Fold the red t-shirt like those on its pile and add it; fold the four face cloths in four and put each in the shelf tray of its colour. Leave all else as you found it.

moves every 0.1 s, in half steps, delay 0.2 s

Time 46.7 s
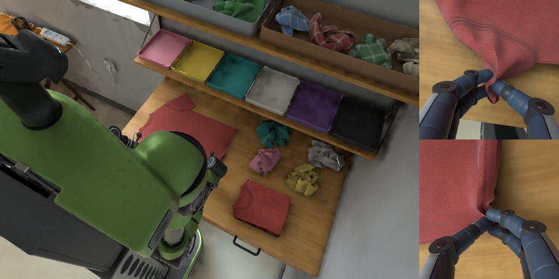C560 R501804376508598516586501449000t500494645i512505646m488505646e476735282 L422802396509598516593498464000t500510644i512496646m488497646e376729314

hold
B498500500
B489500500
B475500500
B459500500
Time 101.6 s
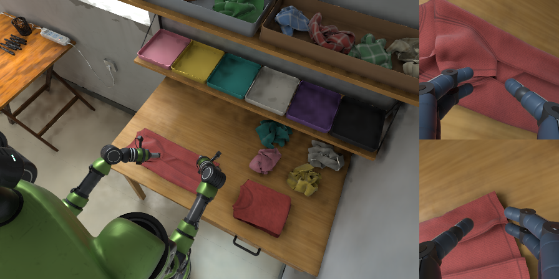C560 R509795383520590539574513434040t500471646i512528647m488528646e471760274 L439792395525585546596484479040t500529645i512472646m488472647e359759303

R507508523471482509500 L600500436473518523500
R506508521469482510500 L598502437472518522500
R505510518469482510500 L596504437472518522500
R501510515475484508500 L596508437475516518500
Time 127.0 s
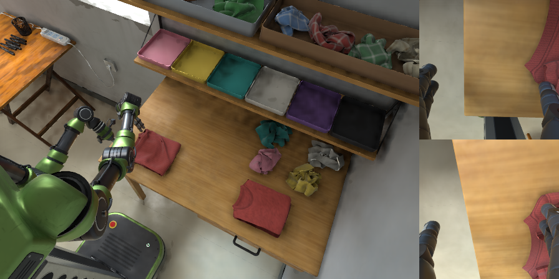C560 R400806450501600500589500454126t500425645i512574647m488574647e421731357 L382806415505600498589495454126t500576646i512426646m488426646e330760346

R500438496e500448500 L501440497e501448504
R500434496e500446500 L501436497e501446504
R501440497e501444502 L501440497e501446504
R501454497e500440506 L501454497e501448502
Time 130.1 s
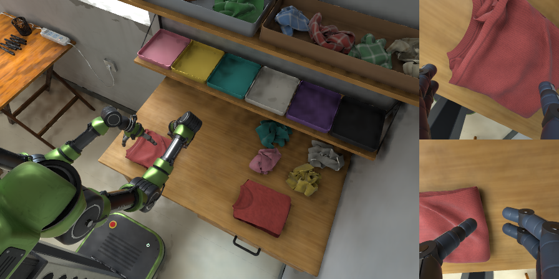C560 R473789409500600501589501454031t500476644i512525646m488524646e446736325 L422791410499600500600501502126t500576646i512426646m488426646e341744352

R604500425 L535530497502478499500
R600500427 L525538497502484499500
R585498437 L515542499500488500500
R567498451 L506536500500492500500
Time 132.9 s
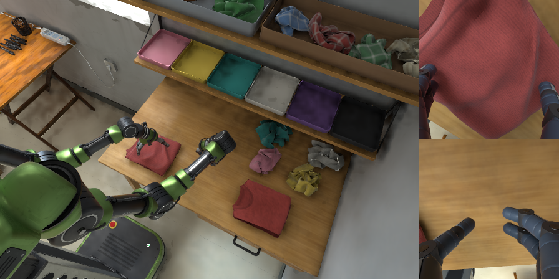C560 R505789388500600501589500454036t500473646i512526647m488526647e458734319 L434804410500600500597500525126t500576646i512426646m488426646e347742354

L498512501500500500500
L498512501
L498512501
L500512500
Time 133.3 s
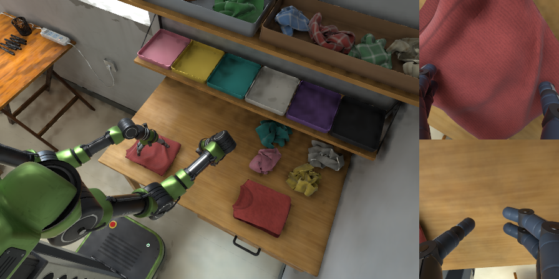C560 R505789388500600501589500454036t500473646i512526647m488526647e457734319 L434807410500600500597500525126t500576646i512426646m488426646e347742355

L500512500
L499512498
L497514499
L497514499
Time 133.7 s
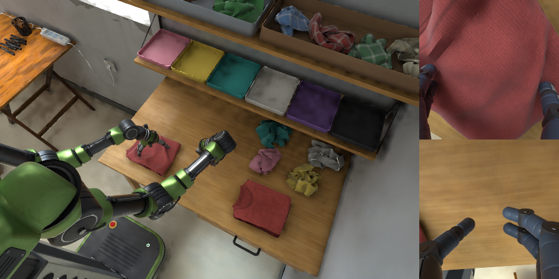C560 R505789388500600501589500454036t500473646i512526647m488526647e457734319 L435809410500600500597500525126t500576646i512426646m488426646e348742355

L497514499m500501501
L497496499
Lt500499499
Li500501501m500503501
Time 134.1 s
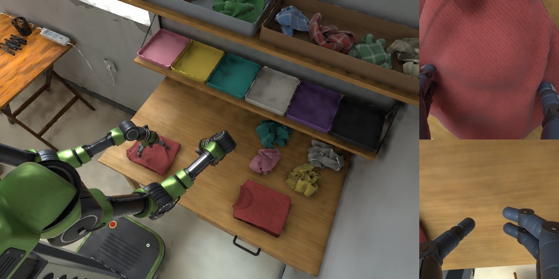C560 R505789388500600501589500454036t500473646i512526647m488526647e457734319 L435811410500600500597500525126t500576646i512425646m488424646e348742355

hold
hold
hold
L497500499500502500500t500499501
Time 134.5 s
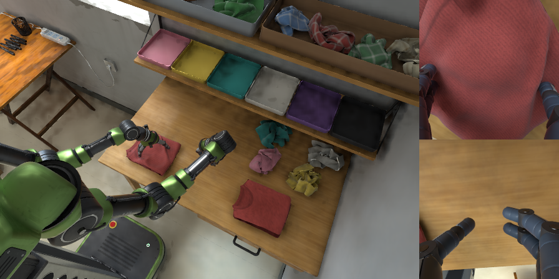C560 R505789388500600501589500454036t500473646i512526647m488526647e458734320 L435810410500600500597500525126t500575645i512426647m488426646e348742355

L497500499500512500500
L497500499500522500500i500500499
L497500499500530500500
L498500501500534500500m500501501
L498500501500534500500
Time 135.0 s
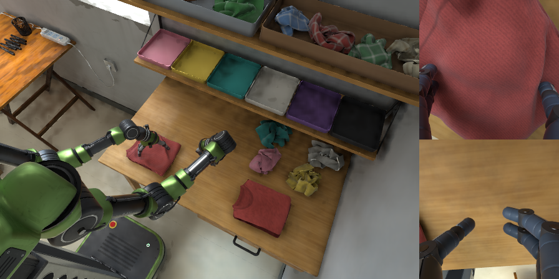C560 R505789388500600501589500454036t500473646i512526647m488526647e458734319 L435810410500600500598500518126t500575645i512426647m488426647e348741355

L497500499500534500500
L497500499500534500500t500500501i500500501
L497500499500534500500m500501500
L497500499500534500500
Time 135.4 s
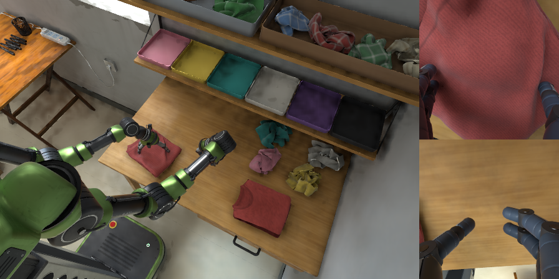C560 R505789388500600501589500454036t500473646i512526647m488526647e458734319 L434810410499600501600501498126t500575645i512426646m488426647e350741357

L497500499500534500500
L497500499500534500500
L498500501498532501500t500499500m500499500
L500500500498532501500
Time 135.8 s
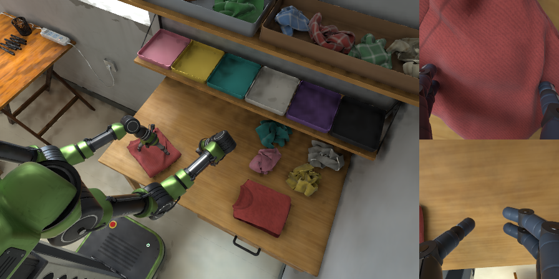C560 R505789388500600501589500454036t500473646i512526647m488526647e458734319 L434810410499600501598501478126t500575646i512426647m488427647e351740359

L500500500498534501500
L497500499500534500500
L497500499500530500500m500501500
L497500499500520500500
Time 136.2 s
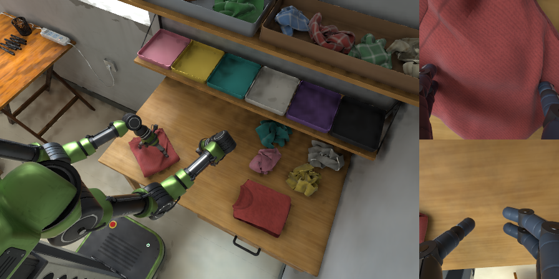C560 R505789388500600501589500454036t500473646i512526647m488526647e457734319 L435810410499600500592501460126t500575646i512426647m488426647e353739362

L497500499
hold
L497500499t500500499
hold
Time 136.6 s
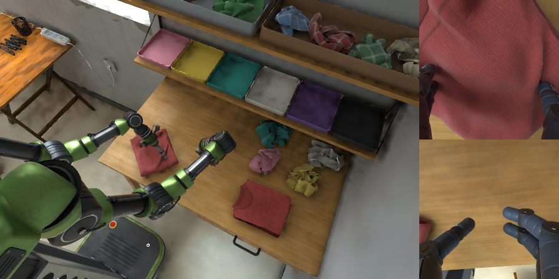C560 R505789388500600501589500454036t500473646i512526647m488526647e457734319 L434810410499600500587501450126t500575646i512426647m488426647e355738363

hold
L497500499500510500500
L497500499500522500500
L498500501500534500500t500499501
L498500501500540500500
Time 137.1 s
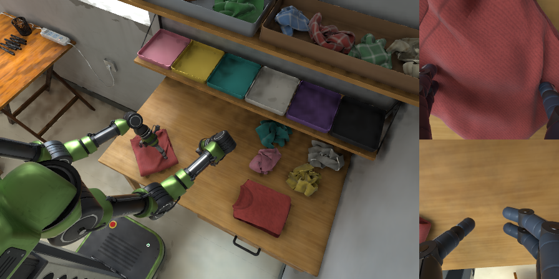C560 R505789388500600501589500454036t500473646i512526647m488526647e457734319 L434810410499600500586501449126t500575645i512426647m488426647e355738364

L497500499499540498500
L497500499499540498500
L499500498500540500500
L499500498500540500500
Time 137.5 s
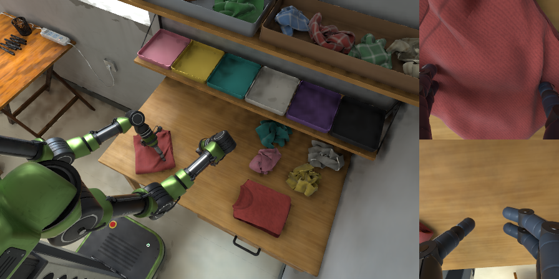C560 R505789388500600501589500454036t500473646i512526647m488526647e457734319 L434810410499600501574501432126t500575645i512426647m488426647e358736366

L499500498500540500500
L497500499500540500500
L497498499500540500500
L497500499500540500500m500500499
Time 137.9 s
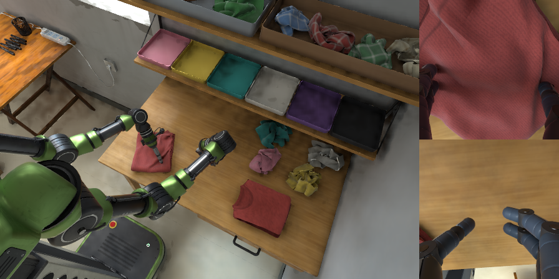C560 R505789388500600501589500454036t500473646i512526647m488526647e457734319 L434810410500600501556501417126t500575645i512426647m488426647e361734369

L497500499498540501500
L498500501498540501500
L498500501501540502500
L497498499500540500500t500500501m500500501
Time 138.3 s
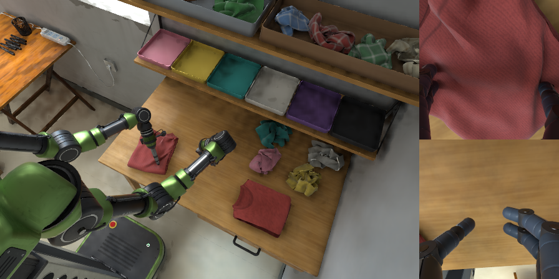C560 R505789388500600501589500454036t500473646i512526647m488526647e457734319 L434810410500600500535500406126t500575645i512426647m488426646e365731372

L497500499500542500500
L497500499500540500500m500500501
L497500499500540500500
L497498499500540500500
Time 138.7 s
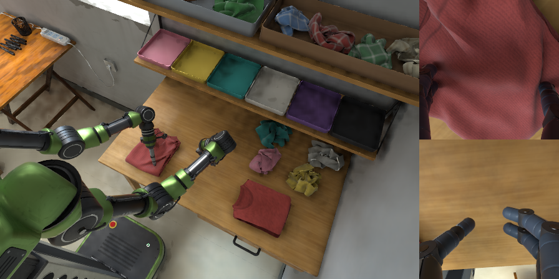C560 R505789388500600501589500454036t500473646i512526647m488526647e457734319 L434810410500600500512500401126t500576646i512426647m488425646e369728375

L497500499500540500500t500499500
L497500499501540502500
L497500499501540502500
L497498499500540500500t500499500
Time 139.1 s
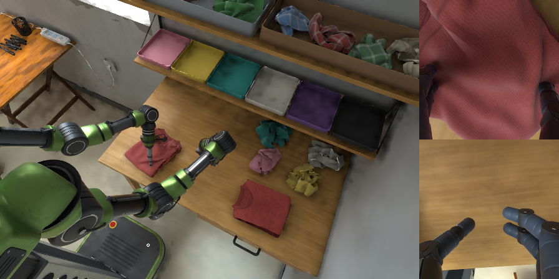C560 R505789388500600501589500454036t500473646i512526647m488526647e457734319 L434810410500600500489500401126t500575646i512426647m488425647e373725377

L497498499500540500500m500501501
L497500497500540500500
L497500497500540500500t500499499m500501500
L497498499500540500500
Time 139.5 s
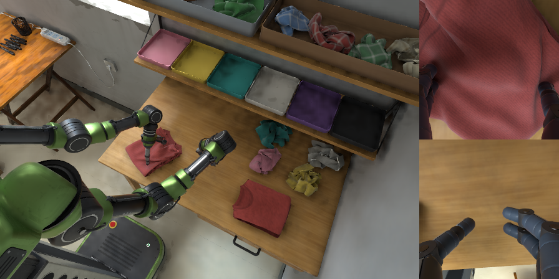C560 R505789388500600501589500454036t500473646i512526647m488526647e457734319 L434810411500600500466500406126t500575646i512426647m488425647e377721378

L497498499500542500500m500501500
L497498499500542500500m500501500
L497498499500540500500
L497500497500540500500t500501501
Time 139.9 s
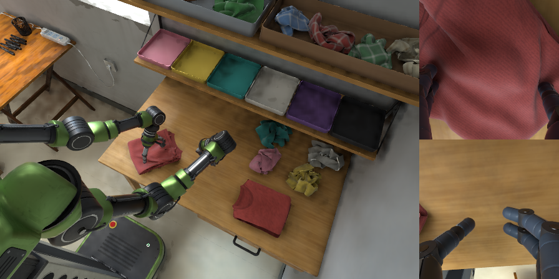C560 R505789388500600501589500454036t500473646i512526647m488526647e457734319 L434810411500600500445500417126t500574645i512426647m488426647e381718379

L495500498500540500500
L495498498500540500500
L495498498500540500500
L497498497500540500500
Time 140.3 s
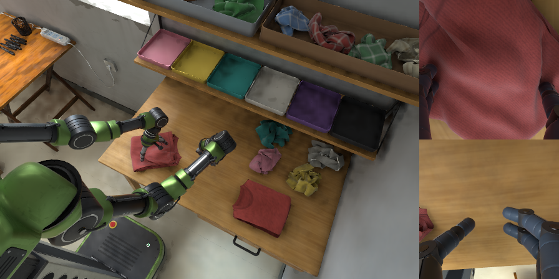C560 R505789388500600501589500454036t500473646i512526647m488526647e457734319 L435810411500600500427500432126t500576645i512426647m488426646e384716379

L497498497500540500500
L497498499502540499500
L497500499502540499500
L497500499502540499500
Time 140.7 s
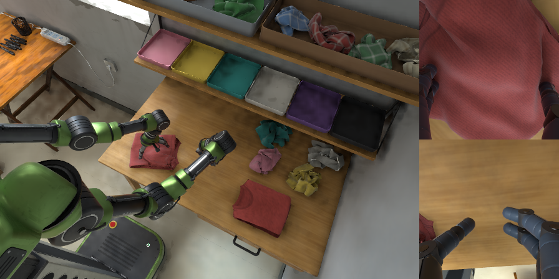C560 R505789388500600501589500454036t500473646i512526647m488526647e457734319 L435810410500600500413500451126t500576645i512426647m488426646e385715377

L497500497500532500500
L495500498t500499501
hold
hold
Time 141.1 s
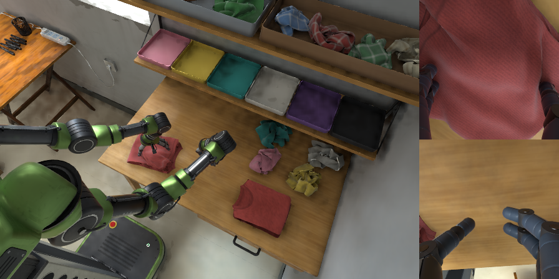C560 R505789388500600501589500454036t500473646i512526647m488526647e457734319 L435810410500600500404500472126t500576645i512426647m488426646e385717375

Lt500499500m500500501
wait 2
L497498499500508500500t500499499
L497500499500516500500
L497500499500524500500
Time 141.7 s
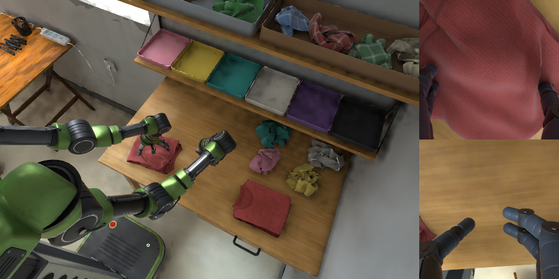C560 R505789388500600501589500454036t500473646i512526647m488526647e457734319 L434810410500600500403500475126t500575646i512426647m488426647e385717374

L497500499500524500500m500501500
L495498498500518500500
Lt500501501
Lm500501500
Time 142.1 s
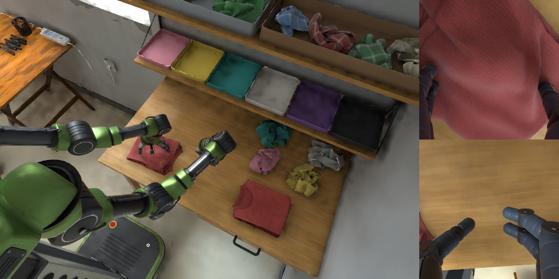C560 R505789388500600501589500454036t500473646i512526647m488526647e457734319 L435810411500600500401500486126t500574645i512426647m488426647e384718373

hold
L497500499m500500499
hold
hold
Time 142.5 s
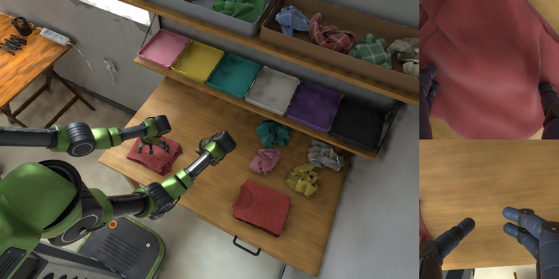C560 R505789388500600501589500454036t500473646i512526647m488526647e457734319 L434810411500600500401500490126t500575646i512426647m488426647e384719373

hold
L497490499506500493500
R496498500 L494476496509500486500m500501501
L492462495514494475500
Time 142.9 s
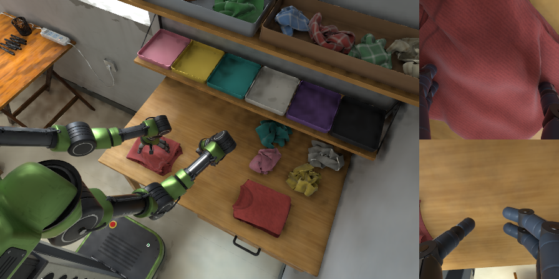C560 R505789388500600501589500454036t500473646i512526647m488526647e457734319 L435810411500600500401500489126t500575646i512426647m488426646e384718373

L488450496516488468500t500500499m500500501
L488448496517482466500
L489452498516478464500
L489460500515474466500
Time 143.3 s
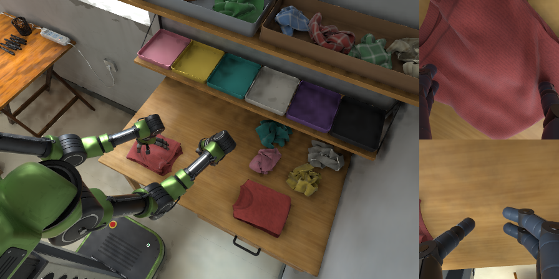C560 R505789388500600501589500454036t500473646i512526647m488526647e457734319 L434804410513599508402514486126t500575645i512426647m488426647e372729366

L490468502511474468500t500500501
L492478501507482478500
hold
hold
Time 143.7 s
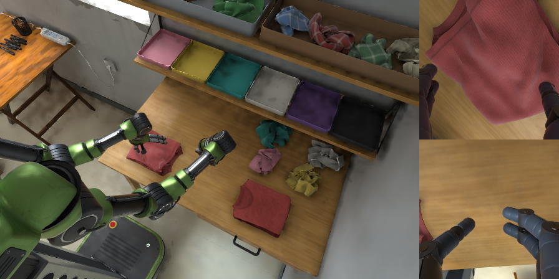C560 R505789388500600501589500454036t500473646i512526647m488526647e457734319 L433798411530594519410534474126t500576645i512426647m488426647e360737360

hold
R497498499498500501500 L497500499
R497498499
hold
hold
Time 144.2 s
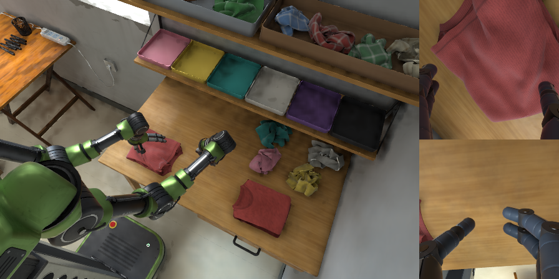C560 R505789388500600500589500454036t500473646i512526647m488526647e457734319 L433797411532593520411537473126t500575646i512426647m488426647e357738358

R497498503 L493494498496484495500t500492500i500508500m500509500
R498498505501500497500 L487488501490470491500t500488500i500512500m500512500
R494498507 L483486500487460488500t500490499i500510499m500510499
R491498505 L481486501485458489500t500491499i500509499m500510499
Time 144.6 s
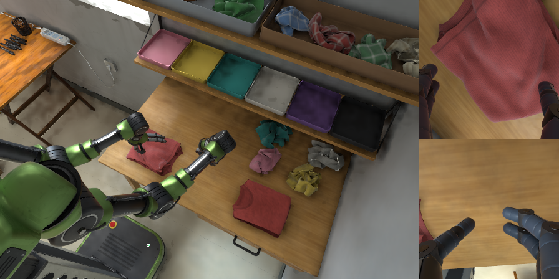C560 R505789388500600500589500454036t500473646i512526647m488526647e458734320 L433797411532592520412537471126t500573646i512428647m488428647e357739358

R488498507 L481490501487458488500t500490499i500510499m500510499
R487498509 L478492500487458488500t500489500i500511500m500512500
R485498510 L478492498486458486500t500488500i500512500m500512500
R483498511 L475492497484458487500t500488500i500512500m500513500
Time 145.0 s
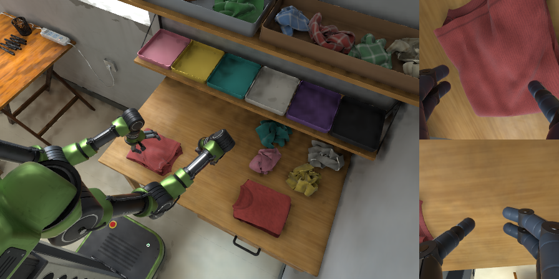C560 R504789389501600500589499454036t500473646i512526647m488526647e457734320 L430795411533592521424539448099t500559646i512443647m488443646e354739358

R482498509 L475492497484460487500t500488500i500512500m500512500
R481498512 L473494497487460488500t500488500i500512500m500512500
R481498512 L475496497487460488500t500488500i500512500m500512500
R479498512 L475498497486458491500t500488500i500512500m500512500
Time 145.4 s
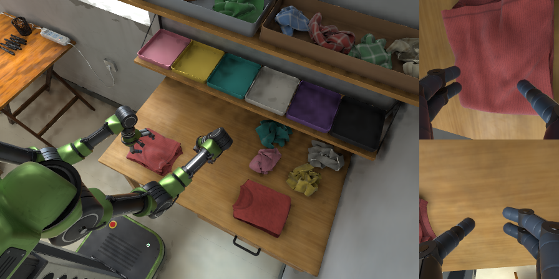C560 R502789391501600500589499454036t500473646i512526647m488526647e456734321 L426794410535591522443539428069t500544646i512457647m488458646e349741357

R477500513 L478498498484458493500t500498500i500502500m500502500
R473500515 L478498500483458496500t500491498i500507499m500507499
R470500518 L480500497484458498500t500498500i500501500m500501500
R465500520 L478500498482458498500t500492498i500506499m500506499
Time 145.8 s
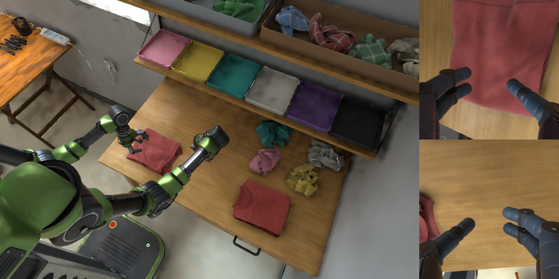C560 R498789393501600500589499454036t500473646i512526647m488526647e455734321 L423793410535591523465535413045t500532646i512469647m488470647e345742355

R462500523 L477500496482458498500t500499500i500502500m500502500
R459502527 L477500496482458498500t500495499i500504499m500504499
R454502531 L477500496483458500500t500489497i500509498m500509498
R452502531 L477500496483458500500t500499500i500501500m500501500
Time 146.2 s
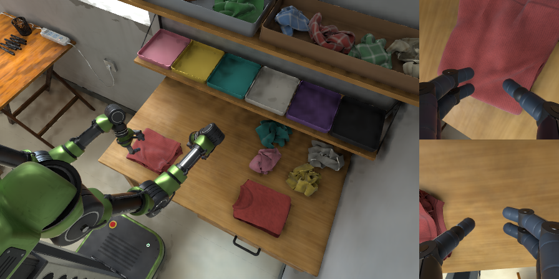C560 R493789397501600500589499454036t500473646i512526647m488526647e453735322 L419793410530593522488526404035t500526644i512473646m488474646e343743355

R448502533 L479500495484458498500t500505502i500498501m500497501
R446502534 L479502495484458498500
R445504534 L479502495484458498500
R443504535 L479502495482458498500
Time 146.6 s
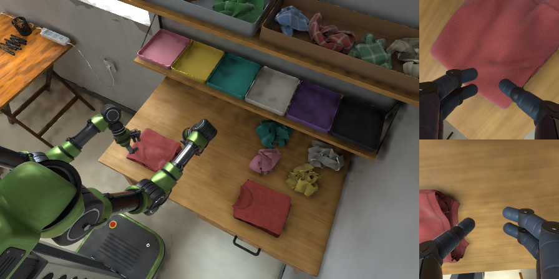C560 R485790402501600500589499454036t500473646i512526647m488526647e450735324 L415794409525595519512516402029t500523644i512476646m488477646e340743353

R443504537 L481500495482458498500
R440502538500500500500 L481502495483458500500
R429504544499500498500 L480504493484460502500
R417508551499500496500 L480504493482460503500
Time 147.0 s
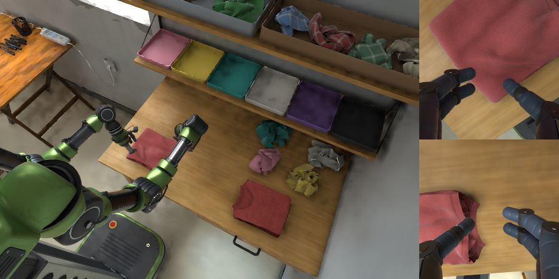C560 R476791408501600500589499454036t500473646i512526647m488526647e447735326 L412794409522596515537506407035t500527646i512475646m488475646e337744351

R405510558497500493500 L480506493482460503500
R397512561497500493500 L480506493482460503500
R390514560497500493500 L480508493482462505500
R387516557498500494500 L480508493482462505500
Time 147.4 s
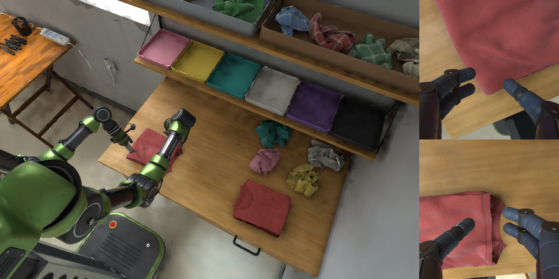C560 R463792417503600499589497454036t500473646i512526647m488526647e443734330 L409795407517598509558498418035t500527646i512474646m488475646e335744349

R386518555498500494500 L482510492484464504500
R386520555498500494500 L484512493484466504500
R388522554498500494500 L486512492484468504500
R391520555498500494500 L488512492486470503500
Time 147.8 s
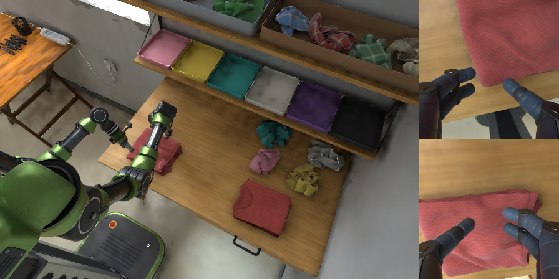C560 R444795427507600496588492454036t500473646i512526647m488526647e436731337 L406797406513599503575492434035t500527646i512474646m488475646e333745347

R407516547 L491510493488474502500
R426510535501500497500 L493506492493480503500
R456506519501500497500 L496502495494488502500
L499500496498494501500
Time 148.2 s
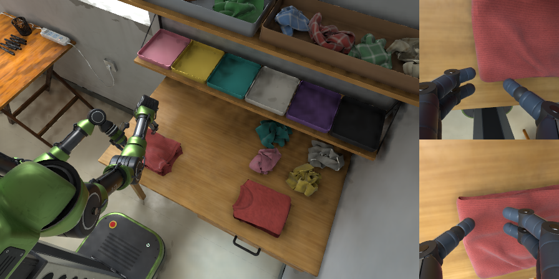C560 R426799436511599494588488454036t500473646i512526647m488526647e429725347 L403799405511599496585488449035t500527646i512474646m488475646e332745346

L499500498
hold
hold
hold
